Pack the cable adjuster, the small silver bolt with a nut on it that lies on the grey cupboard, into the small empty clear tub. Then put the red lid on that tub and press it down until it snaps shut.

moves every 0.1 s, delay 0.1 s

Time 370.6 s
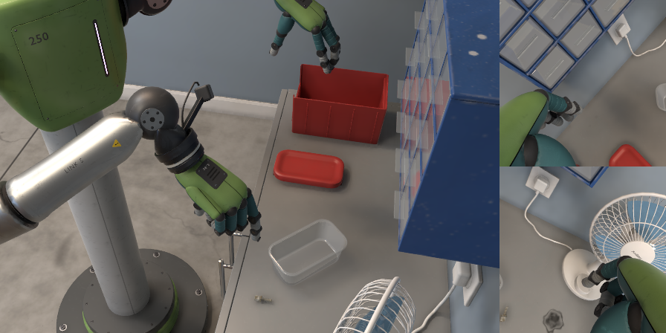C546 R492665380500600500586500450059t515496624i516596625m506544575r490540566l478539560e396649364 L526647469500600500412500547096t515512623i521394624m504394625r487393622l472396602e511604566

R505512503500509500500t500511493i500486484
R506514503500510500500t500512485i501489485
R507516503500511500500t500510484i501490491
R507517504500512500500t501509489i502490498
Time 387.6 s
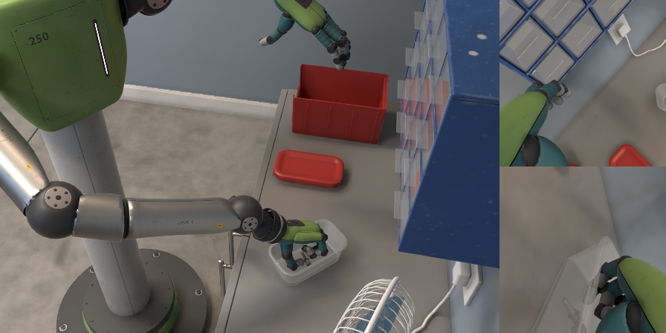C546 R532734408530591470584490554012t517528607i518566608m506544574r490540566l479539559e420666389 L526647469500600500412500547096t515536606i521370608m504370609r487370605l470378587e511604566

R500493500e498501498 L501506501500503500500t500488510i500514511m500512510r500512510l501512511
R500489500e496503498 L502509502500505500500i500514510m500512509r500513510l501507506
R500486500e496502497 L503511502500507500500t500490506i500507505m500511508r500512508l500504503
R499484501 L503513503500508500500i500506503m500506503r500506504
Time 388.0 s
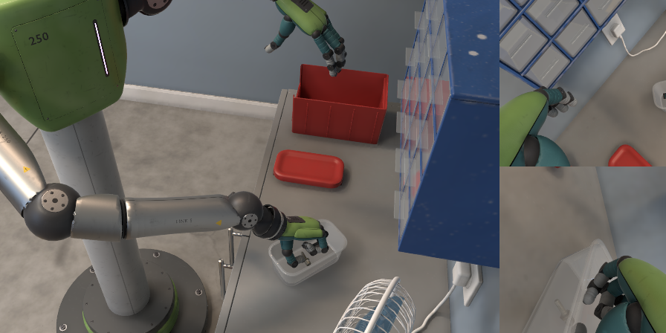C546 R532731408530590470584490554012t517528607i518566608m506544574r490540566l479539559e420667388 L527650469500600500414500552096t515526615i521384618m504382618r487382615l472390599e512608568

R499482501 L504515504500509500500t500496502i500504502m500504502r500504502
R499479500 L505517504500509500500t500497502m500502501
R498477500 L505519503500510500500t500500501i500503501m500502501
R497475501 L505521503500512500500t500489503i500510504m500506502
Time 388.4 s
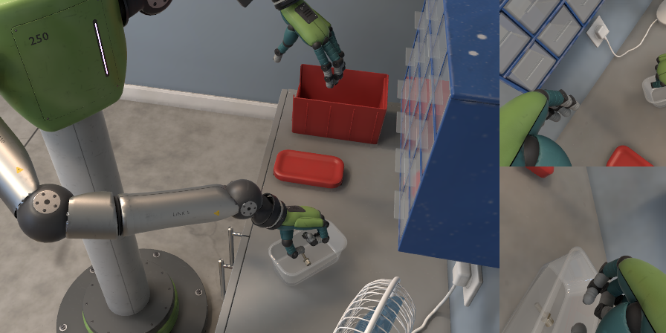C546 R532722409530590470584490554012t517528607i518566608m506544574r490540566l479539559e418664385 L528657471500600500422500563096t515519619i521388620m504387622r487387618l472393600e513622571

R497473500 L506523504500513500500t500502499i500499500m500499500
R494473498 L506524504500513500500t500501500i500497499m500498500
R491474497 L505525504500513499500t500504499
R486475496e489485484 L504526504500514499500
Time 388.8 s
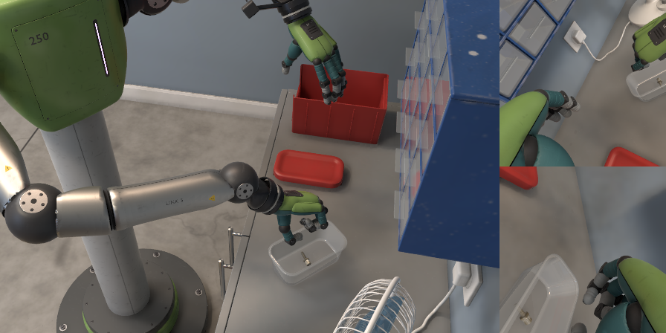C546 R529710408530590470584490554012t517528607i518566608m506544574r490540566l479539559e417659381 L531667472500600500436500577096t515519620i521389621m504388622r487387618l472393600e512646572

R480479494 L505526504500514500500
R475482491500500500500 L504527504500515500500
R472486490 L503527503500515500500
R472489490 L503527503500515500500
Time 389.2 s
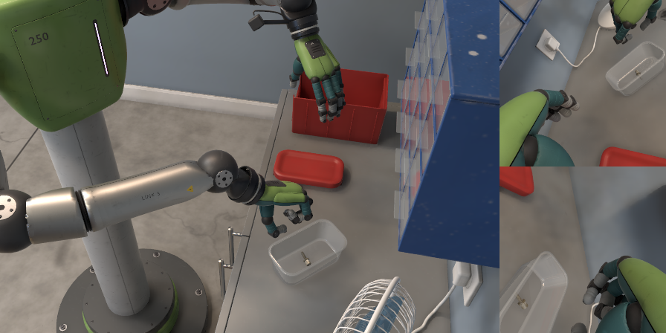C546 R520701405531590470584490554012t517528607i518566608m506544574r490540566l479539559e409654373 L533679474500600500455500589096t515518620i521389621m504388622r487387618l472393600e506663572

R471491489 L504529504501515500500
R471492489 L504529504500514500500
R471493488 L503528503500514500500
R472494488e474492486 L503527503500514499500
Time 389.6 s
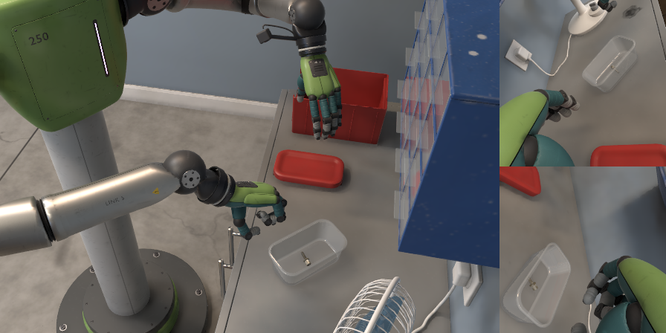C546 R507697401531590470584490554012t517528607i518566608m506544574r490540566l479539559e398653366 L534692475500600500477500597096t515518620i521389621m504387622r487387618l472393600e501669573

R473494489 L503525502500514499500
R473493489 L503526502500513500500
R474494489 L503525502500512500500
R476495489 L502524502500511500500
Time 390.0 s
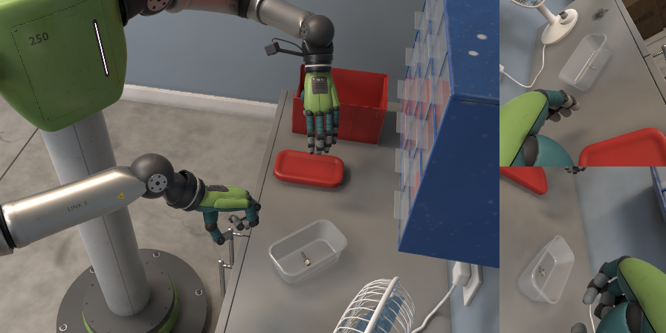C546 R495694396531590470584490554012t517528607i518566608m506544574r490540566l479539559e385650361 L536703476500600500497500600096t515518620i521389621m504388622r487387618l472393600e499672573

R477496491 L501522501500510500500e502501498
R480496493 L501520500500509500500
R481495493 L501519500500509500500
R482496493 L500517500500508500500
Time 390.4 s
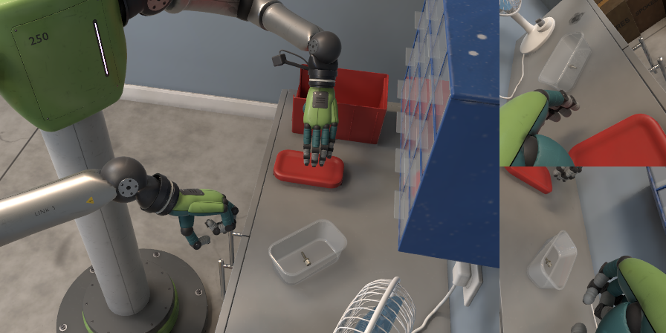C546 R485692392531590470584490554012t517528607i518566608m506544574r490540566l479539559e375648358 L536713477500600500513500599096t515518620i521389621m504388622r487387618l472393600e499673572

R483497494 L500514500500506500500
R486497495 L500512500500504500500
R489498495 L500511500
R493499497 L500508501500501500500
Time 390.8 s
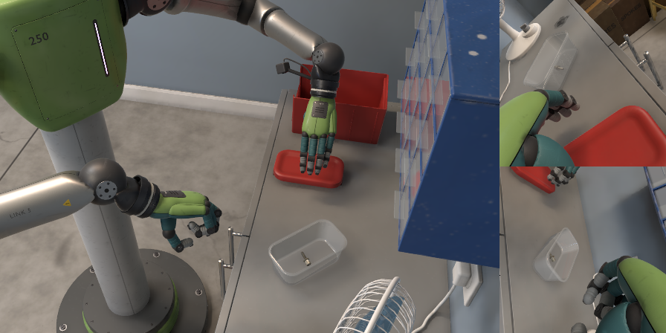C546 R478691390531590470584490554012t517528607i518566608m506544574r490540566l479539559e367647356 L536719477500600500521500598096t515518620i521389621m504387622r487387618l472393600e499675570

R497499498
hold
R500500500
hold
L500501500
L500504500
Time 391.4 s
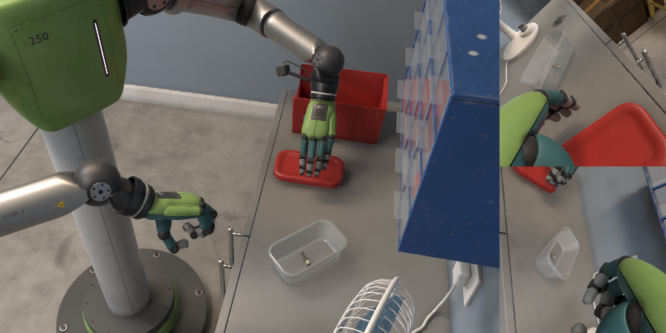C546 R476690389530590470584490554012t517528607i518566608m506544574r490540566l479539559e365647356 L536721477500600500521500598096t515518620i521389621m504388622r487387618l472393600e499676570

L500508499
L500510499
L500511499
L500513499
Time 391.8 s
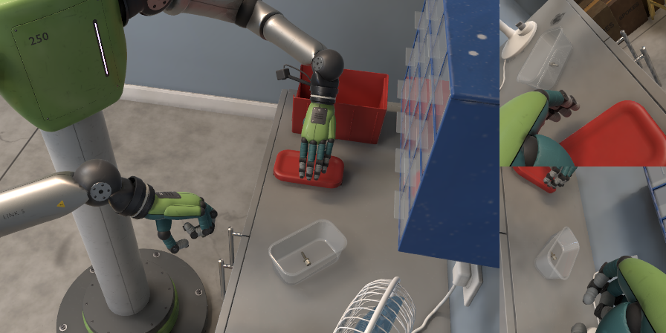C546 R476690389530590470584490554012t517528607i518566608m506544574r490540566l479539559e365647356 L536724477500600500521500598096t515518620i521389621m504387622r487387618l472393600e498677570

L500514499
L501513499
L501510499
L500508499
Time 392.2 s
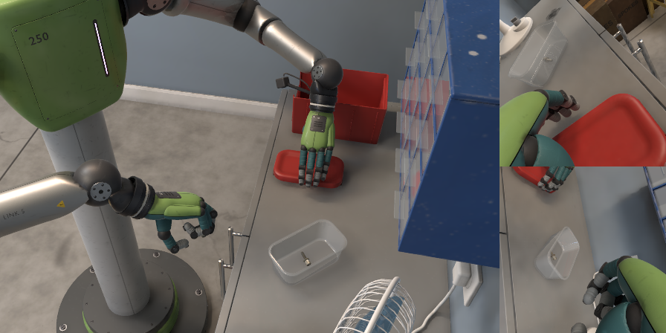C546 R476690389530590470584490554012t517528607i518566608m506544574r490540566l479539559e365647356 L536729476500600500521500598096t515518620i521389621m504388622r487387618l472393600e497680568

L500505499
hold
hold
hold
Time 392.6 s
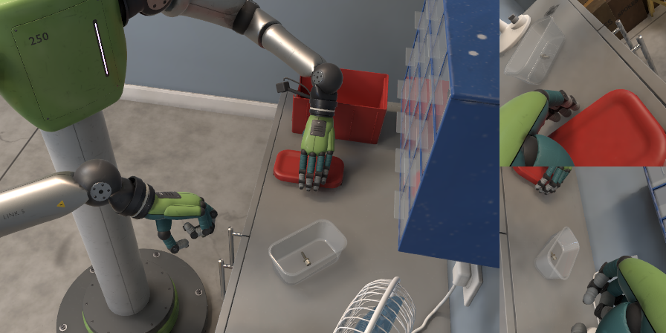C546 R476690389530590470584490554012t517528607i518566608m506544574r490540566l479539559e365647356 L536732476500600500521500598096t515518620i521389621m504388622r487387618l472393600e497681568

L500500502t500494503i500504503m500507503r500504503l500507504
L500501503t500489505i500509505m500512503r500510504l500511506
L500500502t500488504i500513504m500513502r500511503
L501500501t500489502i500513502m500510500r500511501
Lt500501500i500500501m500502500l499497499
